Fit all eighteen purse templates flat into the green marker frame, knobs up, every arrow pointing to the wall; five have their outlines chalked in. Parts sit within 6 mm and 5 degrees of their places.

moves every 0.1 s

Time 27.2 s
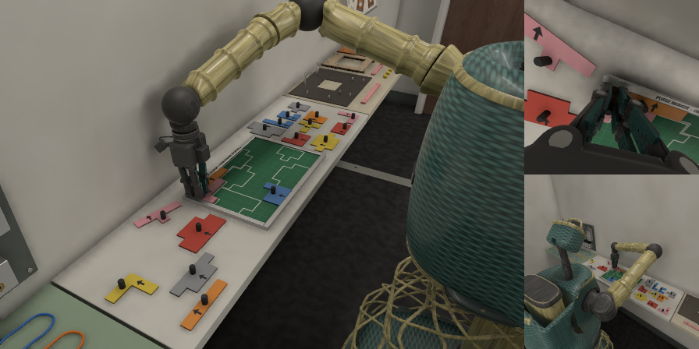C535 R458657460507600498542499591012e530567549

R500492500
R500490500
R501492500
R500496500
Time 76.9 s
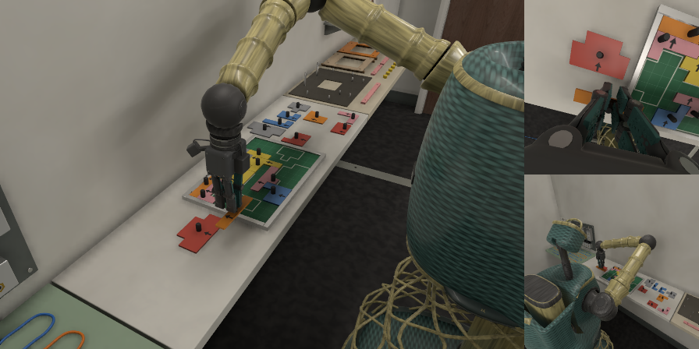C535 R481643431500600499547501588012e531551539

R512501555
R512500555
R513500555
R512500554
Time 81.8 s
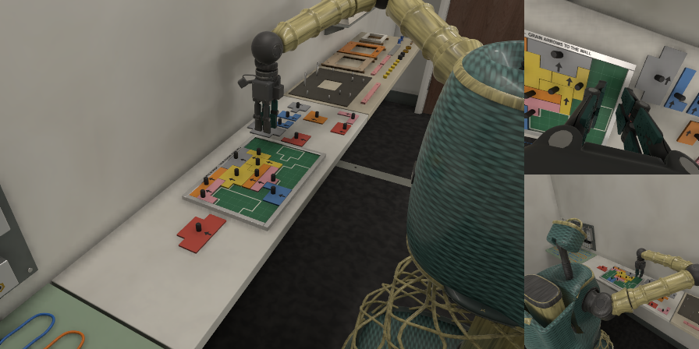C535 R503645530500600499547501588028e598563601

R511500551
R512501552
R512503552
R511506546
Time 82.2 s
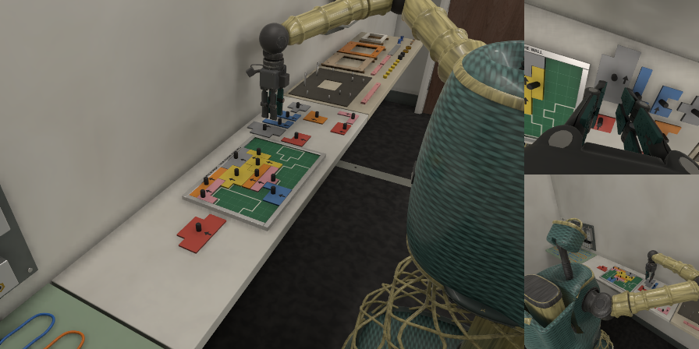C535 R507646550500600499547501588028e614568606

R508510538e524516508
R505513527
R503512514
R501508505
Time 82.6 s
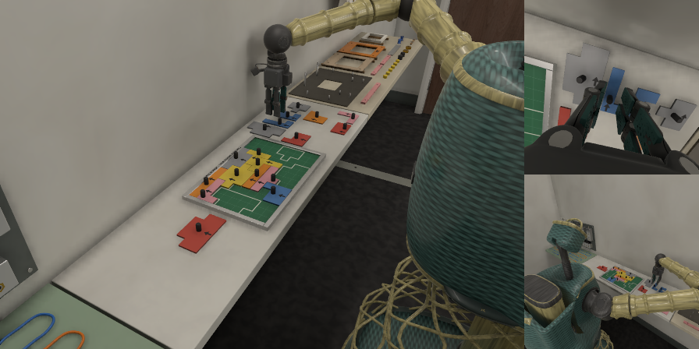C535 R510650565500600499547500588028e621574609

hold
hold
hold
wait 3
R499500499
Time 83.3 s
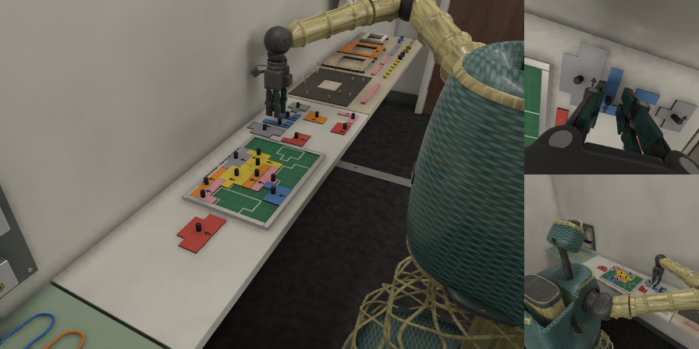C535 R511652566500600500547500588028e621574609

hold
hold
hold
R500506499
R500513498500500500496
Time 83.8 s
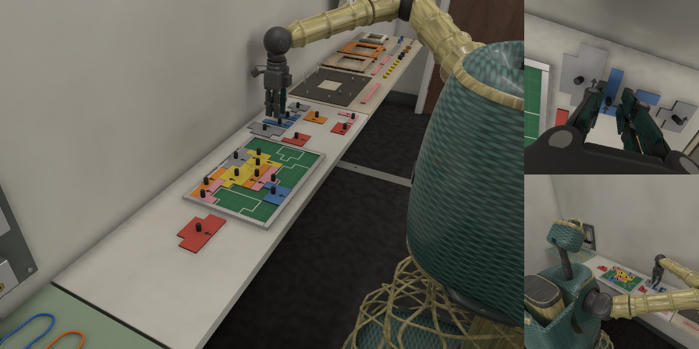C535 R510652566500600500547500588028e621574609

R500514498
R500510499
R500506500
R500502500
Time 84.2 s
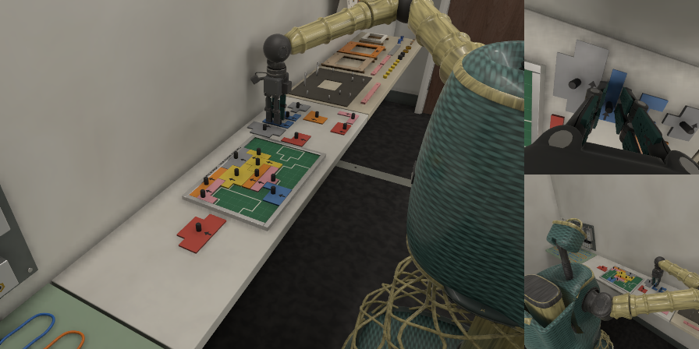C535 R510657565500600500547500588024e620575609

hold
R500499499500500501483
hold
hold
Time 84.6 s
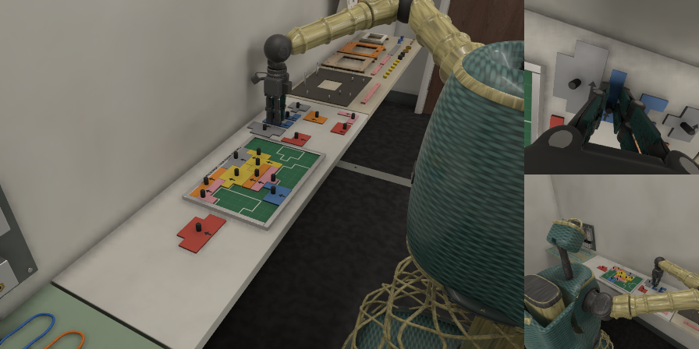C535 R510657565499600500547500588012e620576609

hold
R500499500
R500492500
R500483498
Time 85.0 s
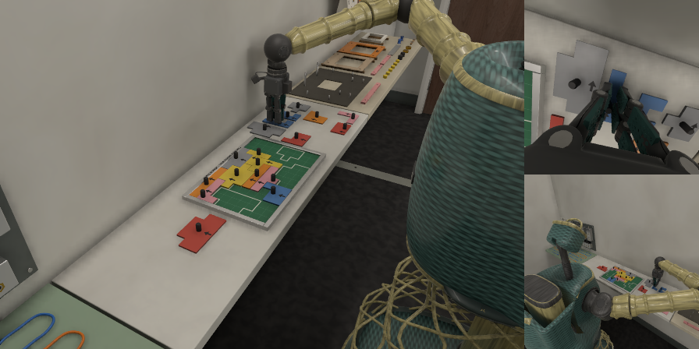C535 R510656565499600500547500588012e621575609

R499473493
R497468485
R493474469500500499500
R490485455
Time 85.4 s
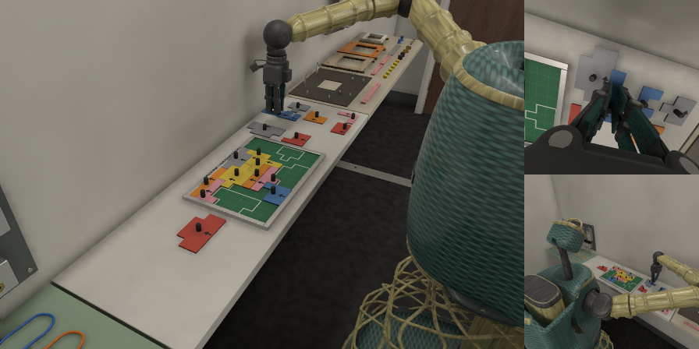C535 R509645558499600500547501588012e618570607

R489495448
R489498447e464489489
R489499447
R489500448
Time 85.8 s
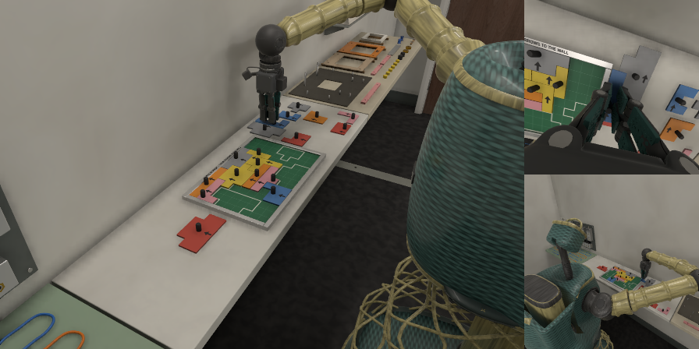C535 R504643536500600500547499588012e602564602

R489500448
R489500447
R489500447
R488500447e459491477
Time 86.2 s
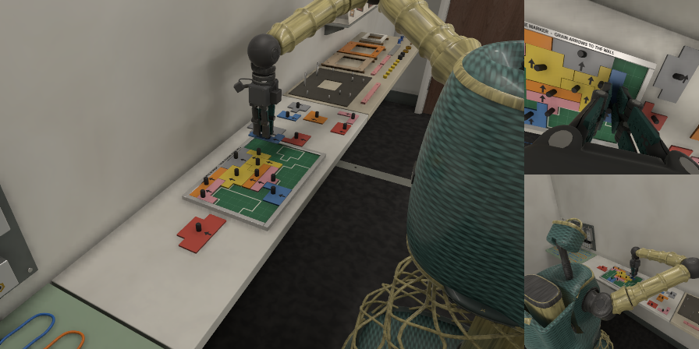C535 R500644513500600500547499588012e585557593

R488500448e459492475
R489499448e460492473
R489499448e461492471
R489500448e462492469
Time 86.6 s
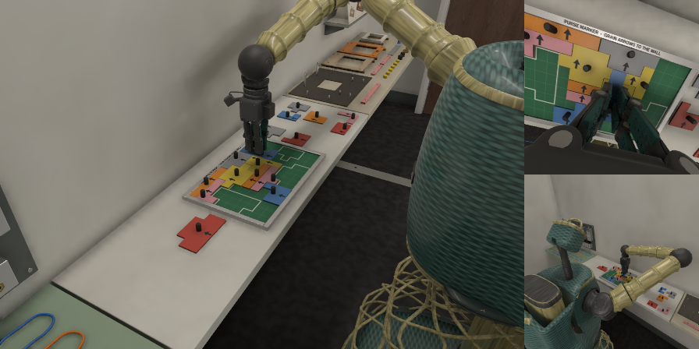C535 R495643493500600500547499588012e567553581

R489502449500500500500e462495468
R490504451
R491507459
R494509470
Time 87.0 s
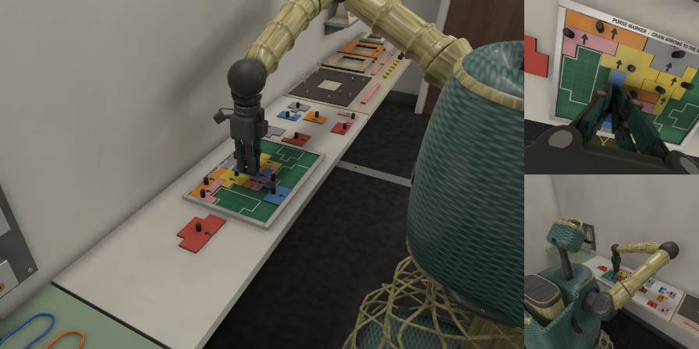C535 R491645470501600501547499588012e551552567

R496509484
R498507493
R500504498
hold
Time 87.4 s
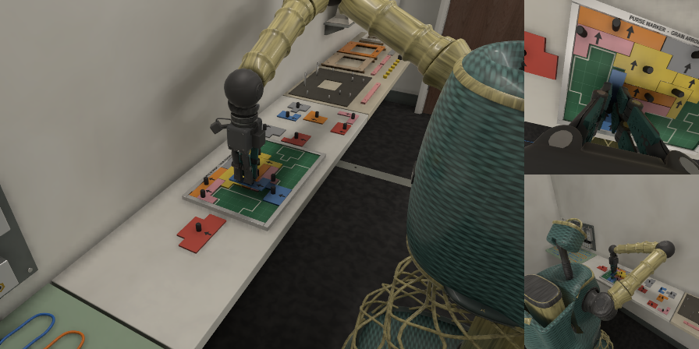C535 R490648465500600501547499588012e547553564

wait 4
R500500500
hold
hold
R500509500500499500500
R499516500
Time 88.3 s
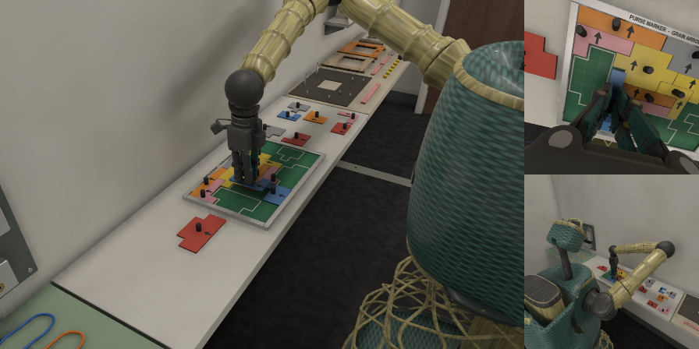C535 R490650465500600500547500588012e547554564

R499516499
R500510499
R501506499
R500504500
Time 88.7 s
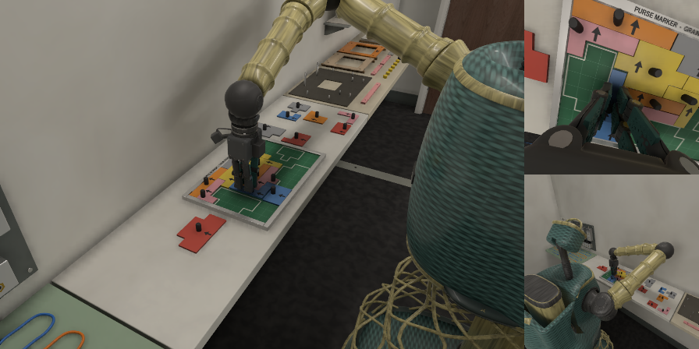C535 R490655465500600501546499589012e545556563

R500503501
R501502502
R501501501
R500501500
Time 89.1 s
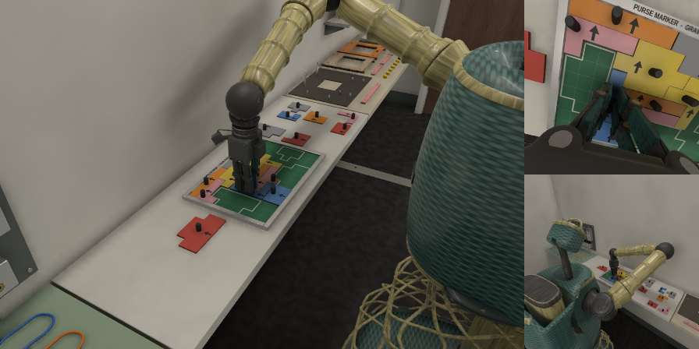C535 R490656466500600500546500589012e546557564

R500502500
hold
hold
R500502500500500500514
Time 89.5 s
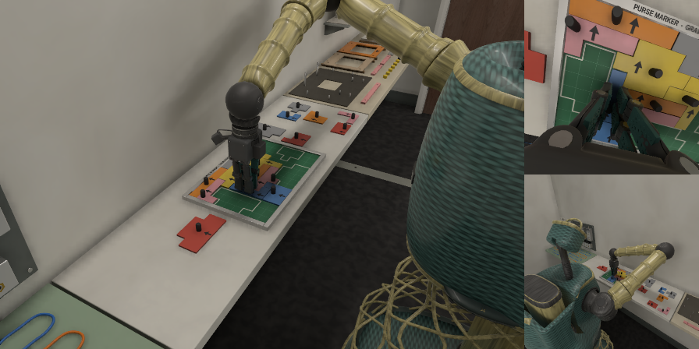C535 R490656466500600500546500589012e546557564

R500502500500500500509
hold
hold
R500494499501500500507
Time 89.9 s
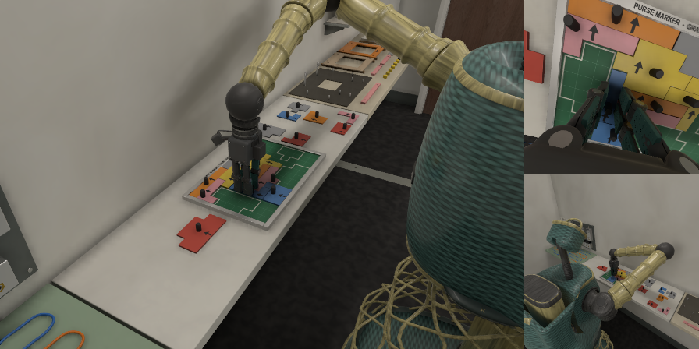C535 R490657466500600500546500589021e546557564

R500486499
R503479505500500500500
R508474516
R514477529
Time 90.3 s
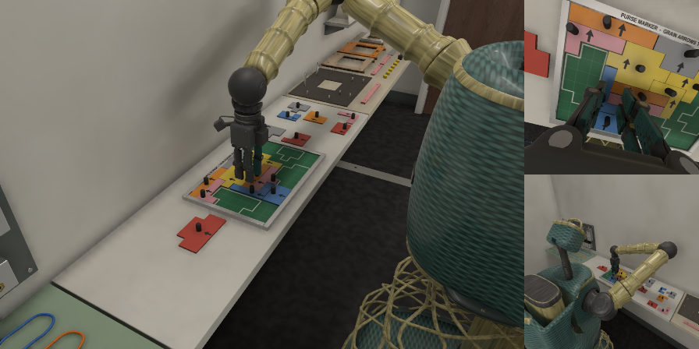C535 R492647470500600501546500589028e550553567

R520487541
R523496549
R524499551
R525500551
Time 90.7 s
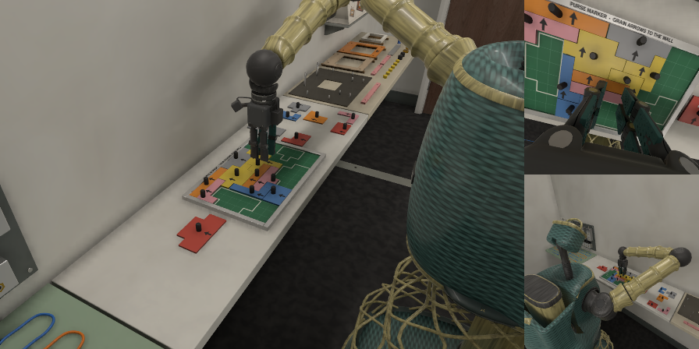C535 R500645489500600500546500589028e568553582

R525500551
R525500551
R525501551e552516530
R524500551
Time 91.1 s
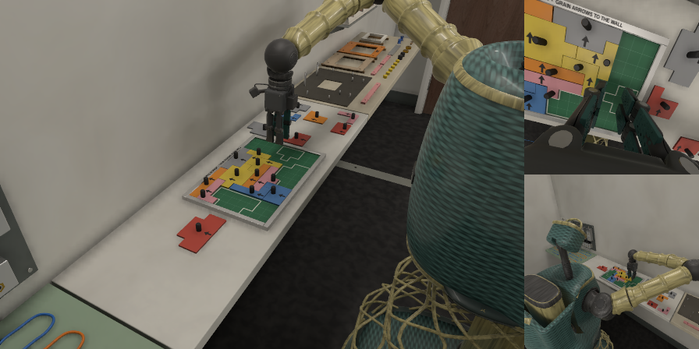C535 R511645511500600500546500589028e591558596

R525500551
R525500551
R524500550
R524500551
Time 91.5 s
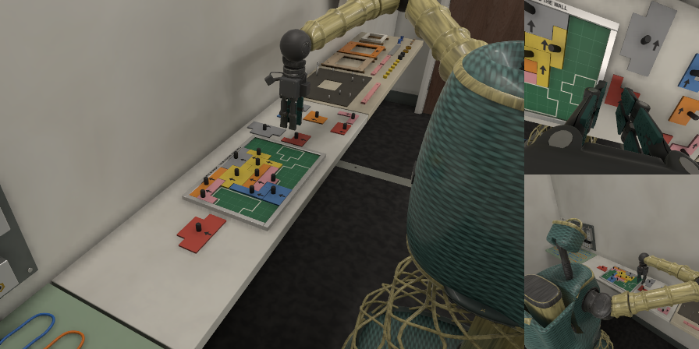C535 R523645536500600500546501589028e615566606

R524500551
R525500551
R525500551e552528507
R524501551
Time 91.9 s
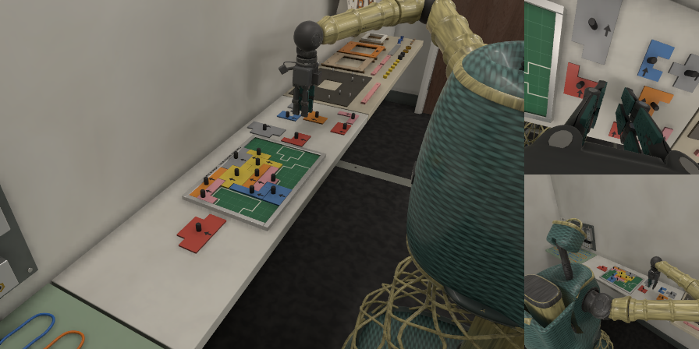C535 R534645558499600499546501589028e639577610

R524503551
R523506547
R520511540
R513513529
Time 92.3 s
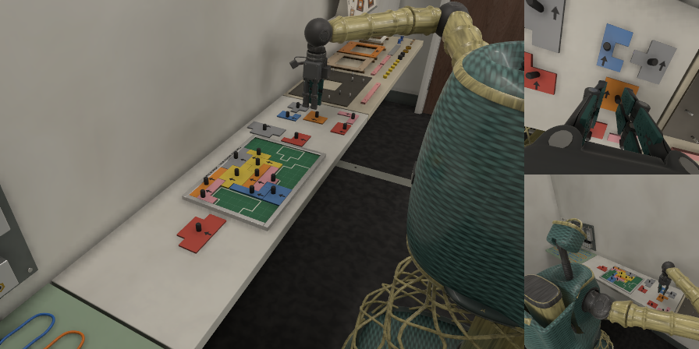C535 R543649577500600499546501589028e657588610

R507512516
R502508507
R500504502500501500500
R500501500
